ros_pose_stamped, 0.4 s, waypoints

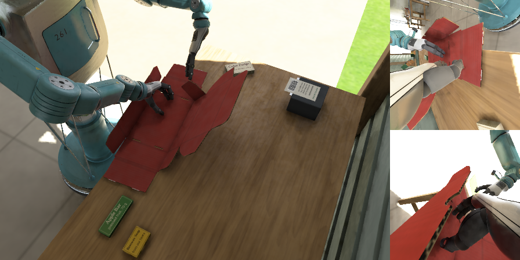R 427 50 802, 49 10 -87, -11 99 5, 59, tips 14 10 124, 21 84 125, 4 84 125. L 501 278 845, 64 -4 -77, 29 94 19, 48, tips 61 -84 78, 27 -143 96, 4 -151 106. Base. Camera 857 -576 1689, -26 52 -81, 90 43 0
right_pose: {position: {x: 0.4268, y: 0.0500, z: 0.8020}, orientation: {x: -0.046, y: 0.965, z: 0.037, w: 0.257}}
right_gripper: {position: 0.0591}
right_thumb: {thumb_x: 0.0142, thumb_y: 0.0100, thumb_z: 0.1244}
right_index: {index_x: 0.0214, index_y: 0.0840, index_z: 0.1251}
right_middle: {middle_x: 0.0043, middle_y: 0.0841, middle_z: 0.1251}
left_pose: {position: {x: 0.5008, y: 0.2782, z: 0.8453}, orientation: {x: 0.174, y: 0.923, z: 0.041, w: 0.339}}
left_gripper: {position: 0.0478}
left_thumb: {thumb_x: 0.0612, thumb_y: -0.0842, thumb_z: 0.0778}
left_index: {index_x: 0.0272, index_y: -0.1433, index_z: 0.0965}
left_middle: {middle_x: 0.0037, middle_y: -0.1508, middle_z: 0.1056}
base: {forward: 0.0000, left: 0.0000, turn_left: 0.000}

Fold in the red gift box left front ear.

right_pose: {position: {x: 0.4297, y: 0.0328, z: 0.8167}, orientation: {x: -0.042, y: 0.973, z: 0.034, w: 0.222}}
right_gripper: {position: 0.0600}
right_thumb: {thumb_x: 0.0148, thumb_y: 0.0097, thumb_z: 0.1244}
right_index: {index_x: 0.0215, index_y: 0.0839, index_z: 0.1252}
right_middle: {middle_x: 0.0043, middle_y: 0.0835, middle_z: 0.1251}
left_pose: {position: {x: 0.4248, y: 0.3135, z: 0.8399}, orientation: {x: 0.108, y: 0.939, z: 0.049, w: 0.323}}
left_gripper: {position: 0.0475}
left_thumb: {thumb_x: 0.0603, thumb_y: -0.0844, thumb_z: 0.0778}
left_index: {index_x: 0.0277, index_y: -0.1440, index_z: 0.0963}
left_middle: {middle_x: 0.0037, middle_y: -0.1500, middle_z: 0.1056}
base: {forward: -0.0001, left: -0.0001, turn_left: 0.000}
